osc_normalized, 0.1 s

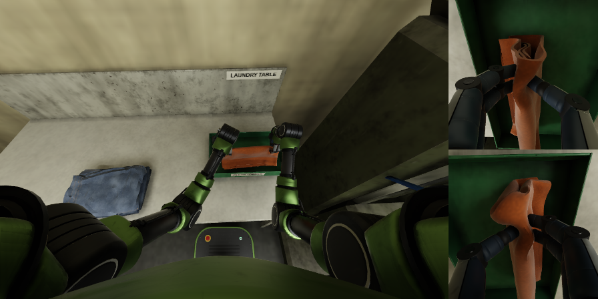R 575 -276 136, -3 0 -100, -99 -11 3, 7, tips 0 -11 143, 12 12 145, -12 14 146. L 559 -24 137, -3 0 -100, 100 -7 -3, 8, tips 0 11 143, 12 -14 145, -12 -13 146. Base. Head 0 57. Camera 104 -1 862, 54 0 -84, 0 -100 0

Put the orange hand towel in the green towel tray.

[0.025, 0.002, -0.031, 0.001, 0.013, 0.002, 1.00, 0.000, 0.000, 0.000, 0.000, 0.000, 0.000, 0.000, 0.000, 0.000, 0.028, -0.001, -0.030, 0.000, 0.007, 0.002, 1.00, 0.000, 0.000, 0.000, 0.000, 0.000, 0.000, 0.000, 0.000, 0.000, 0.000, 0.000, 0.000, 0.000, 0.000]
